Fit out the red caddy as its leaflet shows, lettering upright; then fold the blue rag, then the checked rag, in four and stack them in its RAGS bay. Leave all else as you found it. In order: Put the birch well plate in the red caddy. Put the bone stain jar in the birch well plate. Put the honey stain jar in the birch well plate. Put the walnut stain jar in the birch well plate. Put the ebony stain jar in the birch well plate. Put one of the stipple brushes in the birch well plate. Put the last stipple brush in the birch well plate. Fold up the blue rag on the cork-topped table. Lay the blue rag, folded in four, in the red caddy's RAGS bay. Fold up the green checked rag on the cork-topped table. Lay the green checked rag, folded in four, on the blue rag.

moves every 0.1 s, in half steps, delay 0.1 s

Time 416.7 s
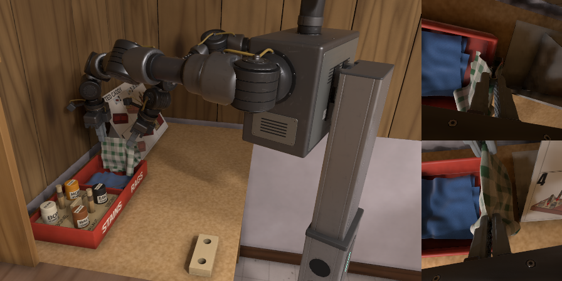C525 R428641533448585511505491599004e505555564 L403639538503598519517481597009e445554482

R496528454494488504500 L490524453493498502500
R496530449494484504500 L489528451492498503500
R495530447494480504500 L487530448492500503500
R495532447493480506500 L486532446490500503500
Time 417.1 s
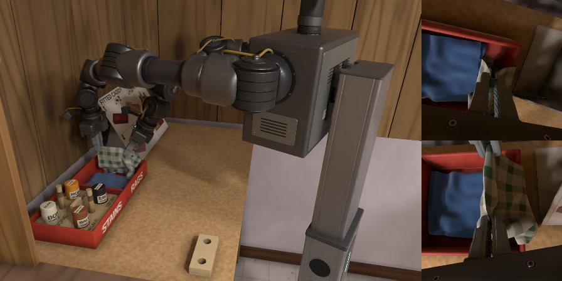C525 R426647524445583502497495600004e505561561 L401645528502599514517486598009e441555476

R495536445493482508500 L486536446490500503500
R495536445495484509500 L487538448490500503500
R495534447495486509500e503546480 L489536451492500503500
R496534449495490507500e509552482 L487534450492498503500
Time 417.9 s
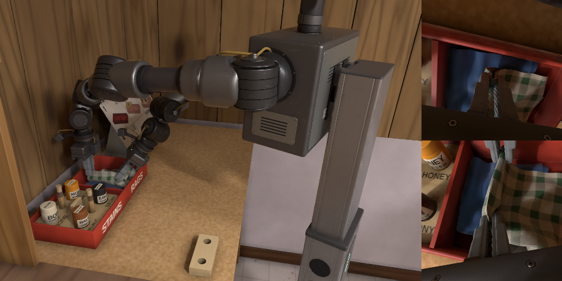C525 R423660504437577488481500598004e507577553 L398659508501600503517497598009e438562468

R500520466500496504500 L490520469497500503500
R501512475 L493512480497500503500
R504506489499498502500
R505502498
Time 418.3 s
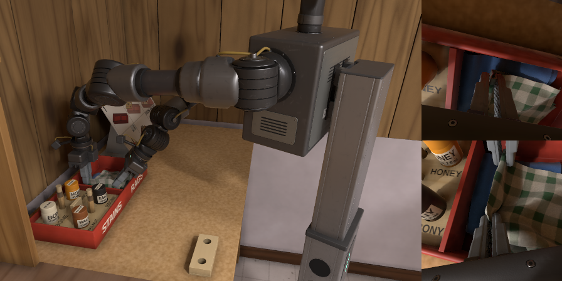C525 R421662499436575487480500598004e508583548 L397663503501600500517500598009e437564465

hold
hold
R505482510501500498500 L495480513504498501500
R503464525502502494500 L494462528506498502500
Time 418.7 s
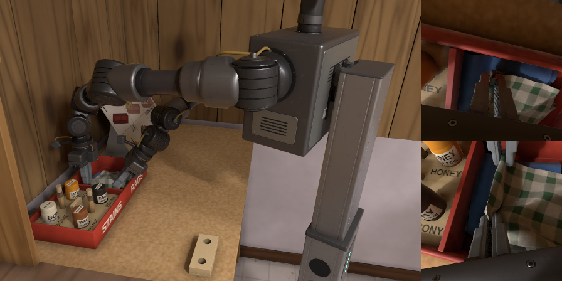C525 R422662499435575486479500598004e508583549 L397663503501600500517500598009e437564465

R506452536502502494500 L496450539506500500500
R509450538500502494500 L499450542506500500500
R508448546503504493500 L500448545506500500500
R509448548504506491500e495452535 L501446548508500501500
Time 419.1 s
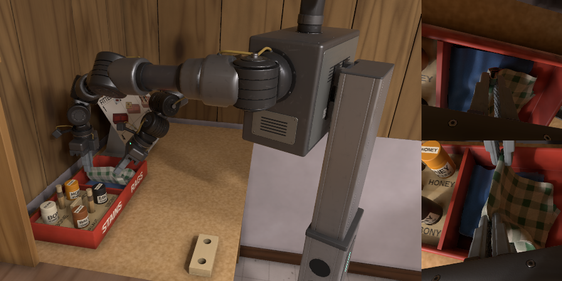C525 R422653507438577489482500598004e507577555 L397654511501600504517496598009e437559467

R511450549504508491500 L501446548508500501500
R513448552504508491500 L504444546508498501500
R514450552505508491500 L506444547508498501500
R514452554505508491500 L506444547509500499500
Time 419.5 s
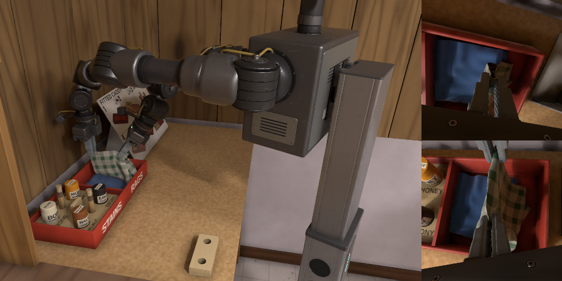C525 R423642517442581494487498599004e506568562 L399643520502600509517491598009e439553471

R513458550505510493500 L505450543507500498500
R509458548507512494500 L502452539506500500500
R510460547507512494500 L503454537506500500500
R510464547507512494500e501464513 L504454536506500500500
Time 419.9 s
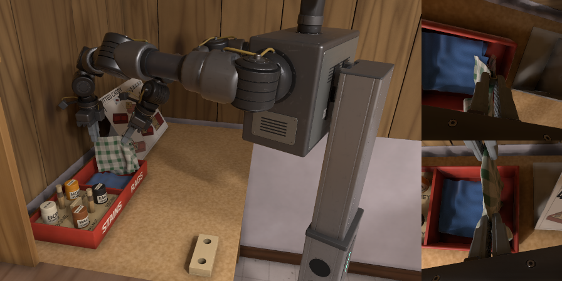C525 R425633527445584501495495600004e507561567 L400633529503599514517486598009e441548475

R510470547506512496500e503468516 L503456537506500500500
R511480545506512496500 L504464536506498500500
R508492541505510498500 L504478534506498500500
R506500534505506498500 L502488529
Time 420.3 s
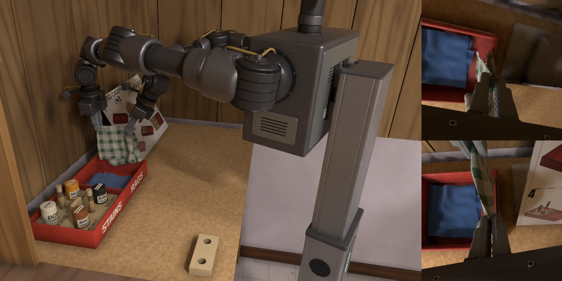C525 R427627536448585508502492600004e507555570 L402626536503598518517482597009e443545479

R505504521504504500500 L500496517
L497496507502500501500
R504502501
hold
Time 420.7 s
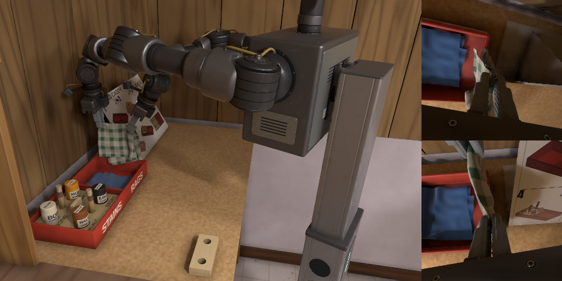C525 R427628540448585511505490599004e508555572 L402625539504598520516480597009e445545482

hold
hold
hold
hold
R502516494 L495512496
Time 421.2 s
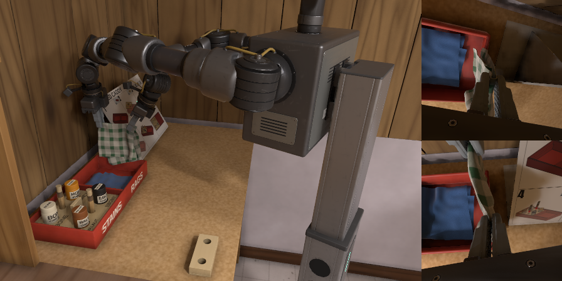C525 R427628540448585511505490599004e508555572 L402625539504598520517480597009e445545482

R502530490 L496528494
R502540490 L494538493
R500542494 L495538496
R501542492500498500500 L495536496
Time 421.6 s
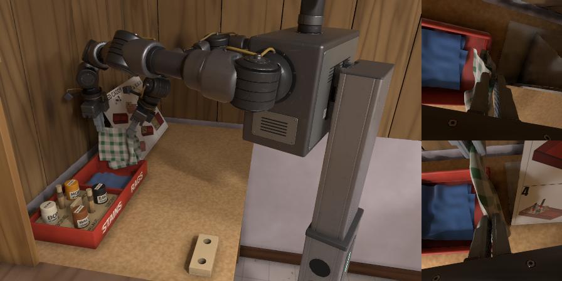C525 R427632538448585511505490599004e508558570 L402630539504598520517480597009e445549482

R501538485497498501500 L497536492499500502500
R499524470497496503500 L493530480497500503500
R495512456497492503500e494506481 L491526467495500502500
R493508444494488504500 L489522455493498502500
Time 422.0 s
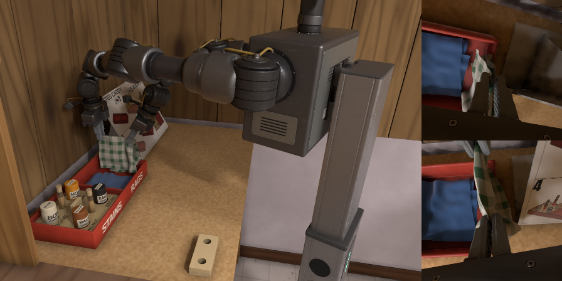C525 R427639535447584509503492600004e508563568 L401637537503598519517481597009e445553481

R493510440493486506500 L487522450493498502500
R494516438493486506500 L487526448493500502500
R493522440493484506500 L487528448492500503500
R493528440495484509500 L487532450490500503500
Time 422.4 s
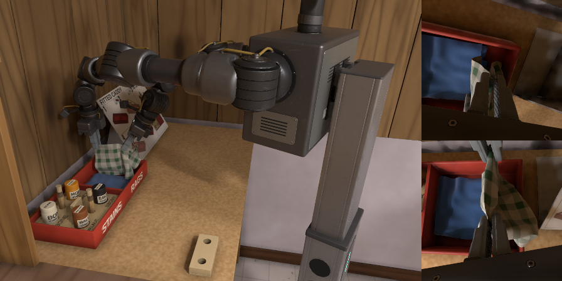C525 R425641523444583501495496600004e507565564 L400643527503599514517486598009e441554476

R494532442495486509500 L489532451490500503500
R496536447495488509500e500528478 L489536451490500503500
R496538449495490509500 L486536452492498503500
R497540452497490507500 L487536455492498503500
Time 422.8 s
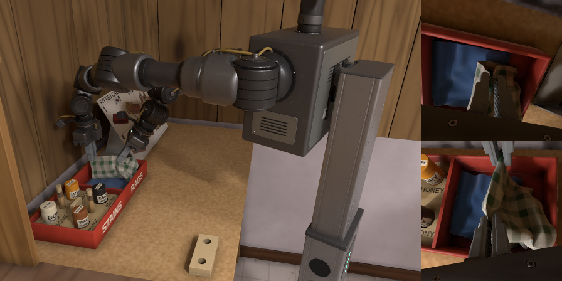C525 R422648512439579492486499599004e506571560 L398650517502600507517492598009e439557471

R499542457498492506500 L488536457
R500542461498494506500 L489536462495500502500
R500540466499496504500 L490534464495500502500
R501536470499496502500 L490530469
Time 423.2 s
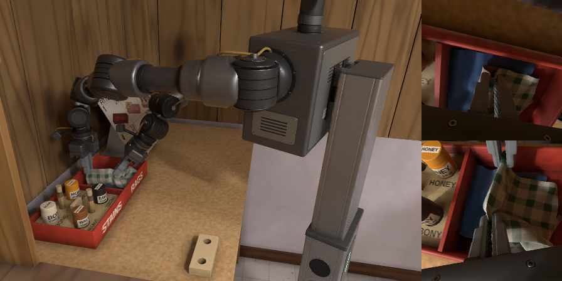C525 R421656504436576488481500598004e507578553 L397657508501600503517497599009e438562468

R501532475501496503500 L489524472497500503500
R503520482 L491512484
hold
L496498500
